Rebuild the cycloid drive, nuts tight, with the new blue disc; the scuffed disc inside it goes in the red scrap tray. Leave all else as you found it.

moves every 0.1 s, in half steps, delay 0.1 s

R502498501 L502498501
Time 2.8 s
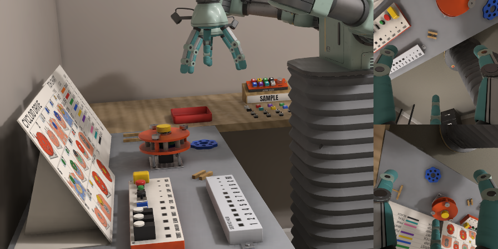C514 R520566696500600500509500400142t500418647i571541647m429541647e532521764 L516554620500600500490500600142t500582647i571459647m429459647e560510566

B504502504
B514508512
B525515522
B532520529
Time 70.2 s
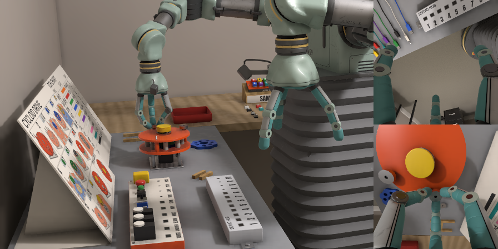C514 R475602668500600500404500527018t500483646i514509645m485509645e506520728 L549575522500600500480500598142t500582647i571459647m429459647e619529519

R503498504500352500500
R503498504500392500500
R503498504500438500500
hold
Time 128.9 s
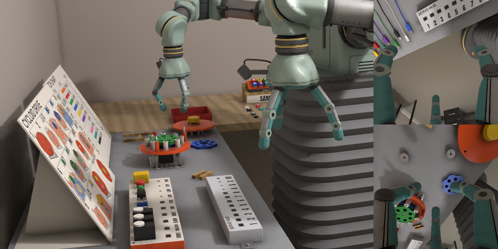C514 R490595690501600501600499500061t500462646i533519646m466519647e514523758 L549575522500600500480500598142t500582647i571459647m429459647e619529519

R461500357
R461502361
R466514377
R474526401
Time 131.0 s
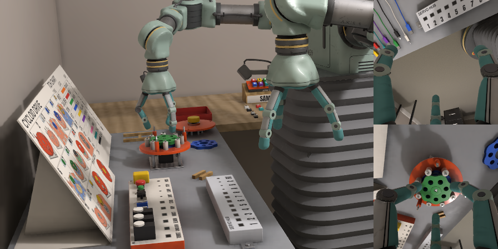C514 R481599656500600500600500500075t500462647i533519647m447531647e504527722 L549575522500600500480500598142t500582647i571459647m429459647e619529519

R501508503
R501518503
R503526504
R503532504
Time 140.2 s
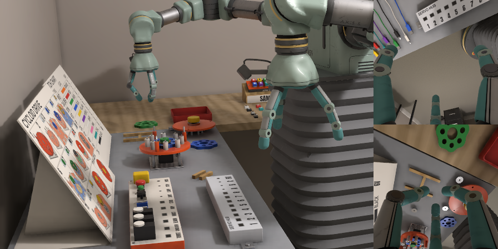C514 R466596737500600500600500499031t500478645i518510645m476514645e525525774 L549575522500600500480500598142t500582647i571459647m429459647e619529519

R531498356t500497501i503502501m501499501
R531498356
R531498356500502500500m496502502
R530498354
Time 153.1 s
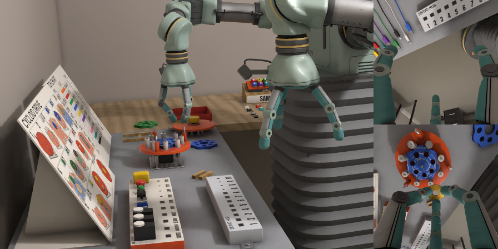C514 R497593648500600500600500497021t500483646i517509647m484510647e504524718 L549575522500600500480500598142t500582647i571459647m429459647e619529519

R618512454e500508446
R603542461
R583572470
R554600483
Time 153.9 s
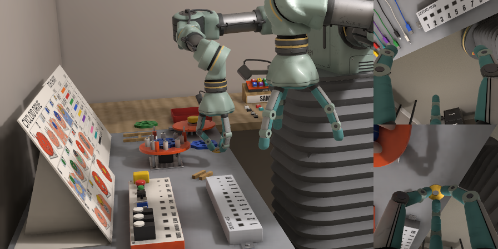C514 R519615639500600500600500496021t500483646i517509647m484510647e504537705 L549575522500600500480500598142t500582647i571459647m429459647e619529519

R504552502
R502530501
hold
R501504503
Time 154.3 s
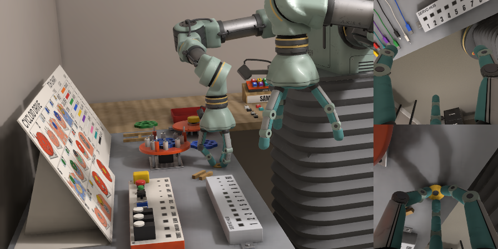C514 R519623639500600500600500496021t500483646i517509647m484510647e505545705 L549575522500600500480500598142t500582647i571459647m429459647e619529519

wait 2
R501498503t500503498i494498497m505496497
Rt500493500i503503499m496502499
R501496503t500482500i513509500m486507500
R501492503t500479501i517511501m482510501
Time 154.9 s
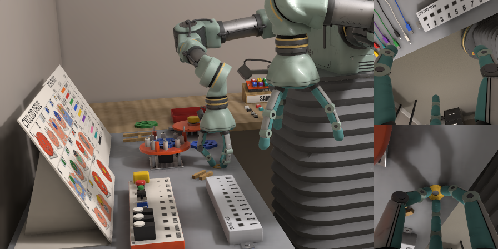C514 R519624639500600500600500497021t500482646i517509646m484510646e505545705 L549575522500600500480500598142t500582647i571459647m429459647e619529519

R504478502m485508501
R504460502t500493500
R502428501499496502500
R499400502499492502500
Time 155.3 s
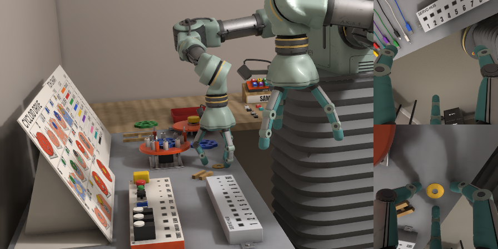C514 R519621639500600500600500497060t500462647i533519647m467519647e505543705 L549575522500600500480500598142t500582647i571459647m429459647e619529519

R490382506500488500500
R478378513500486500500
R448396523500484500500
R418422532500484500500
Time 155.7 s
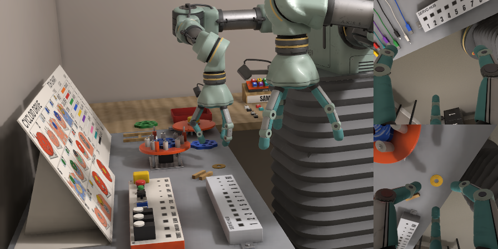C514 R518605639500600500600500502062t500461647i534520647m466519647e504531707 L549575522500600500480500598142t500582647i571459647m429459647e619529519

R394454540501484498500
R380478546501486498500
R374492548500486500500
R377500547499486502500
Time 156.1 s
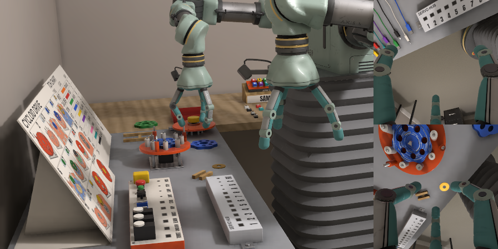C514 R503595644500600500599500511062t500461647i534520647m466519647e504524714 L549575522500600500480500598142t500582647i571459647m429459647e619529519

R393514542499486502500
R416526533499488502500
R448524523
R473514513
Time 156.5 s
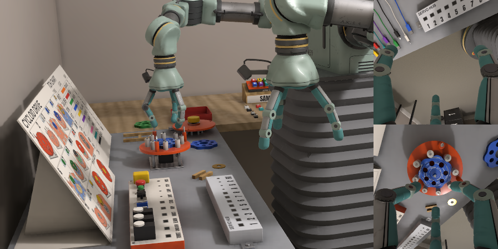C514 R485597651500600500598500518062t500461647i534520647m466519647e504525718 L549575522500600500480500598142t500582647i571459647m429459647e619529519

hold
hold
hold
Rt500501500i504502500m501499500
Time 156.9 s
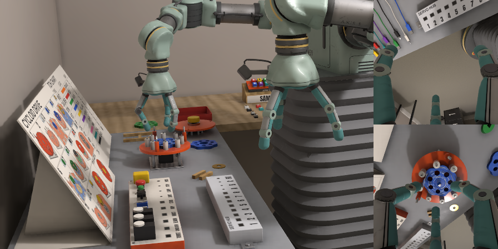C514 R481599652500600500598500520062t500461647i534520647m466519647e504526718 L549575522500600500480500598142t500582647i571459647m429459647e619529519

hold
Ri504502501
Ri504502501
Ri504503500
Ri504503500
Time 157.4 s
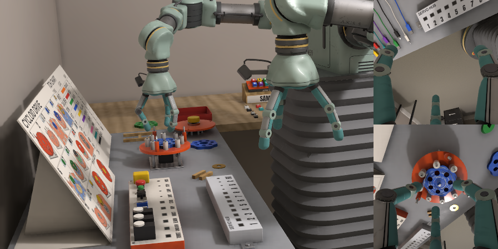C514 R481599652500600500598500520064t500462647i539522648m467519647e504526718 L549575522500600500480500598142t500582647i571459647m429459647e619529519

Ri504503500
Ri504502500
Ri504502500
Ri504502500
Ri504502500
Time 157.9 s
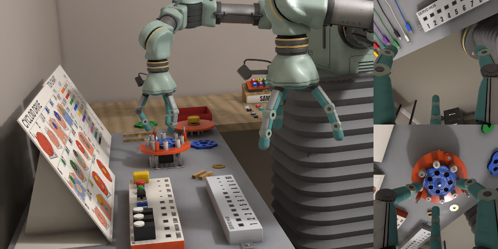C514 R481599652500600500598500520068t500462647i544526648m467519647e504526718 L549575522500600500480500598142t500582647i571459647m429459647e619529519

Ri504502500
Ri504502500
Ri504502500
R502506501i503502499
R502520501i503502499
R500534500
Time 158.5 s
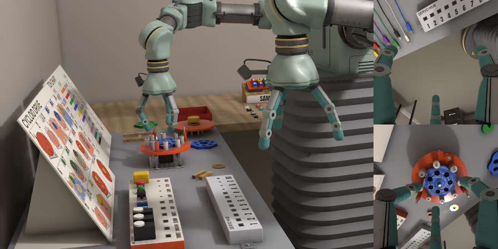C514 R481599652500600500598500520073t500462647i550529648m467519647e504526718 L549575522500600500480500598142t500582647i571459647m429459647e619529519

R502538501i502501500
R502536501i502501500
R501536503
R501528503
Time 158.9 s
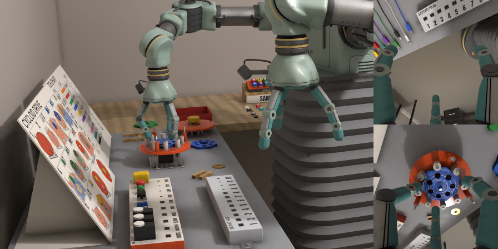C514 R481605652500600500598500520075t500462647i553530647m467519647e504530717 L549575522500600500480500598142t500582647i571459647m429459647e619529519

hold
hold
hold
Rt500501500
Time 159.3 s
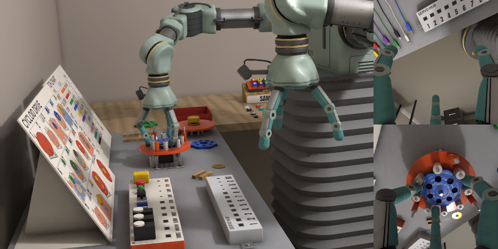C514 R481609652500600500598500520075t500462647i553531647m467519647e504532717 L549575522500600500480500598142t500582647i571459647m429459647e619529519

hold
Rt500504500i498498500m504498500
Rt500505500i491495500m505498500
Rt500505500m505497500
Rt500505500i501501500m505497500
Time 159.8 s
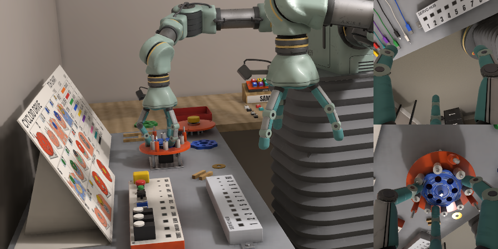C514 R481609652500600500598500520070t500465647i551529647m470517647e504532717 L549575522500600500480500598142t500582647i571459647m429459647e619529519

R502500501t500505500m505497500
Rt500501500i498499500m502499499
Rt500504499i491495500m506497498
Rt500507497i486492499m509494496
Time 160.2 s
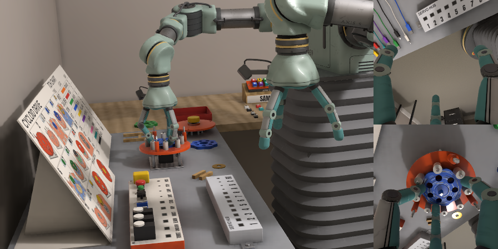C514 R481609652500600500598500520063t500470647i551529647m474516647e504532717 L549575522500600500480500598142t500582647i571459647m429459647e619529519

hold
Ri488493499
R501498503
R501492503
R501484503
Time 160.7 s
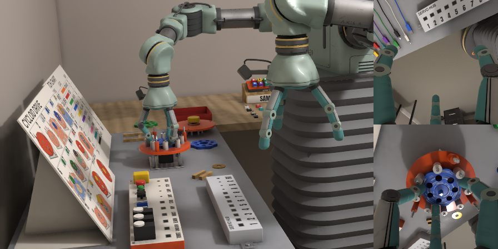C514 R481609652500600500598500520061t500470646i548527647m473515646e504532717 L549575522500600500480500598142t500582647i571459647m429459647e619529519

R501474503
R503466504
R503464504
R501464503
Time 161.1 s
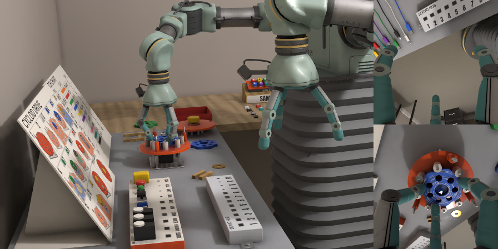C514 R481606652500600500598500520061t500470646i547527647m473515646e504531717 L549575522500600500480500598142t500582647i571459647m429459647e619529519

R502472501
hold
hold
hold
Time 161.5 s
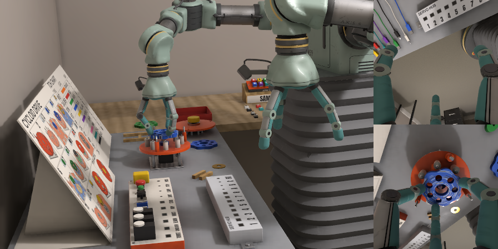C514 R481602652500600500598500520061t500470646i547527647m473515646e504528718 L549575522500600500480500598142t500582647i571459647m429459647e619529519

hold
R504468527
R509442556
R514438592500500500500
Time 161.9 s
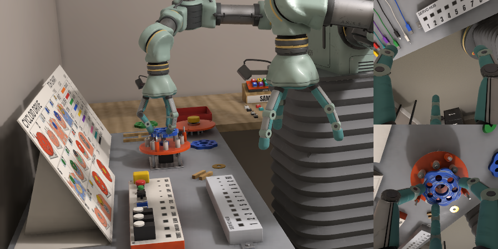C514 R481600653500600500598500520061t500470646i547527647m473515646e504527718 L549575522500600500480500598142t500582647i571459647m429459647e619529519

R520458620
R522478637
R523490644
R522496646
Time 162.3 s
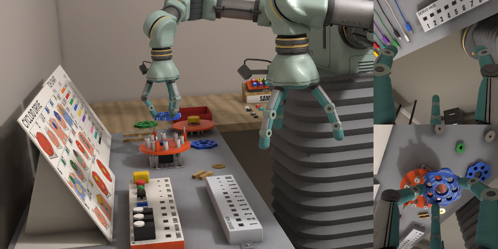C514 R484593672499600500598501520061t500470646i547527647m473515646e507521735 L549575522500600500480500598142t500582647i571459647m429459647e619529519

R522498646
R524498647
R524498647
R524498647
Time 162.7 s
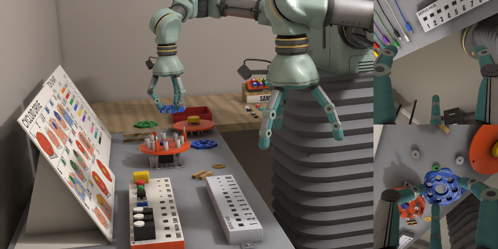C514 R487593695500600499598500520061t500470646i547527647m473515646e514521756 L549575522500600500480500598142t500582647i571459647m429459647e619529519

R524498647
R523498644
R523498644
R523498644
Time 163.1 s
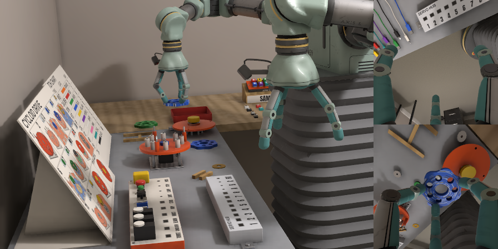C514 R490593718500600499598500520061t500470646i547527647m473515646e526522775 L549575522500600500480500598142t500582647i571459647m429459647e619529519

R524498647
R524498647
R524498647
R523498644
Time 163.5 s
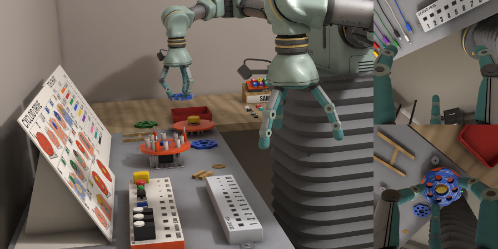C514 R493593742500600499598500520061t500470646i547527647m473515646e541525790 L549575522500600500480500598142t500582647i571459647m429459647e619529519

R523498644
R523498644
R524502642
R523522635
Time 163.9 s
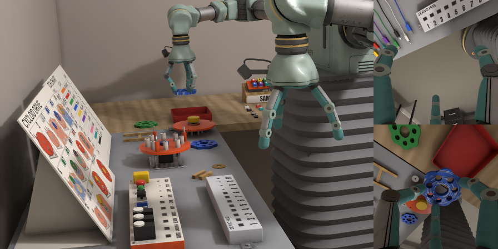C514 R497593765500600499598500520061t500470646i547527647m473515646e556530799 L549575522500600500480500598142t500582647i571459647m429459647e619529519

R520546620
R515570589
R510580555
R507562526
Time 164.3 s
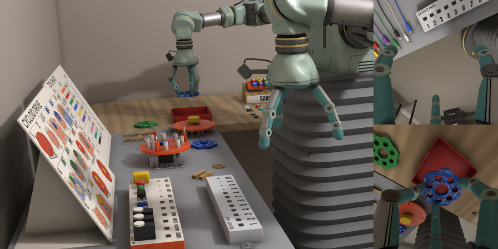C514 R499601783500600499598500520061t500470646i547527647m473515646e566535803 L549575522500600500480500598142t500582647i571459647m429459647e618529519

hold
R502510501
hold
hold
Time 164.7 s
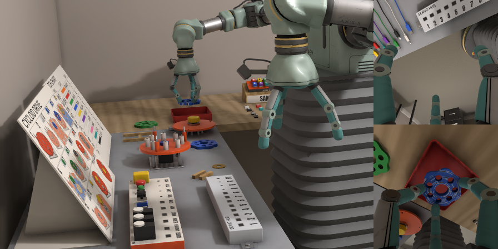C514 R500607785500600500598500520061t500470646i547527647m473515646e567536803 L549575522500600500480500598142t500582647i571459647m429459647e618529519

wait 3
R501496498
hold
hold
R518516500
R533536501
R535554502
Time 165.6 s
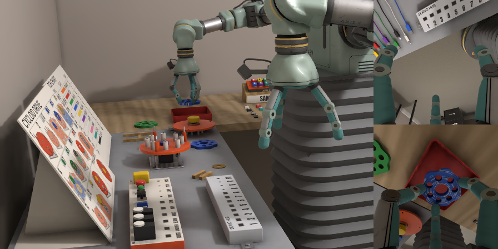C514 R500608785500600500598500520061t500470646i547527647m473515646e567536804 L549575522500600500480500598142t500582647i571459647m429459647e618529519

R523558503
R511548501
R504536500
R503526499
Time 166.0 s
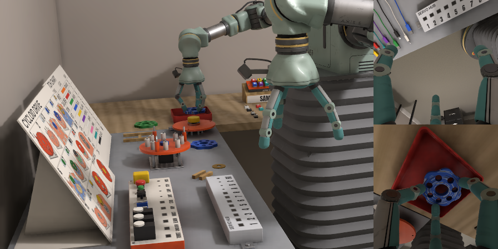C514 R504616785500600500598500520061t500470646i547527647m473515646e569538804 L549575522500600500480500598142t500582647i571459647m429459647e618529519

R502520501
R502512501
hold
hold
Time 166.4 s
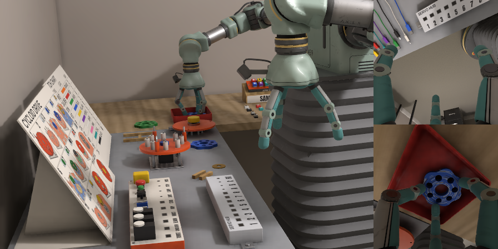C514 R504621785500600500598500520061t500470646i547527647m473515646e568538804 L549575522500600500480500598142t500582647i571459647m429459647e618529519

hold
Rt500495500i505503500m496502500
Rm497502500
hold
Rt500494500i505503499m496502500
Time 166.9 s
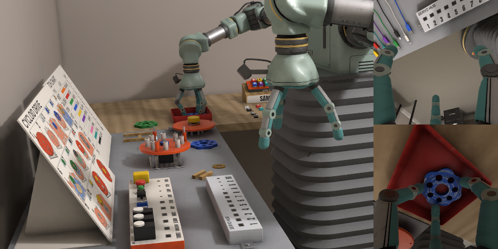C514 R504621785500600500598500520067t500466646i550529647m471516646e568538804 L549575522500600500480500598142t500582647i571459647m429459647e618529519

Rt500495500i504502499m496502500
Ri501501500m496502500
Rt500497500m496503500
hold
hold
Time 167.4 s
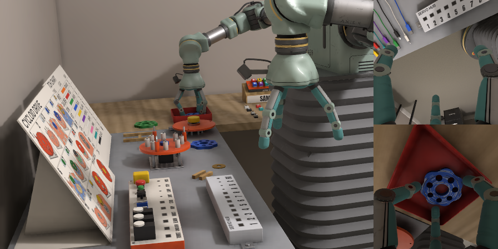C514 R504621785500600500598500520078t500460646i553531646m466519646e568538804 L549575522500600500480500598142t500582647i571459647m429459647e618529519

Rm498501500
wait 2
R503474499t500502500i493495500m502499500
R503448499i490494500
R501414498500496500500i490494500
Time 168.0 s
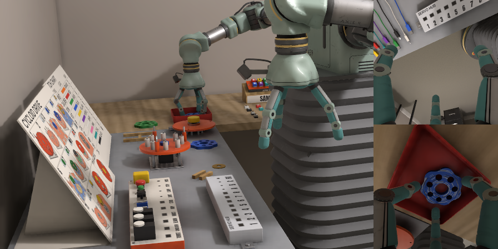C514 R504619785500600500598500520076t500460646i550529647m465520646e568538804 L549575522500600500480500598142t500582647i571459647m429459647e618529519

R502392492500494500500i489494500
R504386466500490500500i489494500
R507398434500490500500t500502500i498499500m503499500
R510428402501490498500t500505499i496498499m507496498
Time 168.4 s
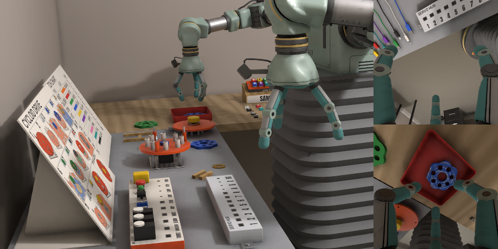C514 R504603782500600500597501523065t500461646i538522647m466519646e571537805 L549575522500600500480500598142t500582647i571459647m429459647e618529519

R510458379501490498500t500499500i499500500m500500501
R510482366501490498500i496498500
R511494360500490500500t500497501m496502501e427472472
R511496360498490499500e421470466
